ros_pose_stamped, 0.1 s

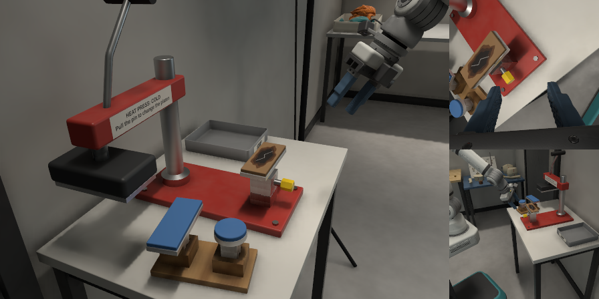R 388 -230 235, 52 -5 -85, -77 -45 -45, 52. Camera 615 509 506, 3 -89 -45, -100 -2 -3
pose: {position: {x: 0.3878, y: -0.2304, z: 0.2345}, orientation: {x: -0.815, y: 0.512, z: -0.244, w: 0.123}}
gripper: {position: 0.0524}

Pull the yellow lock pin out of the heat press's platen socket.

pose: {position: {x: 0.4040, y: -0.2142, z: 0.2364}, orientation: {x: -0.853, y: 0.447, z: -0.256, w: 0.085}}
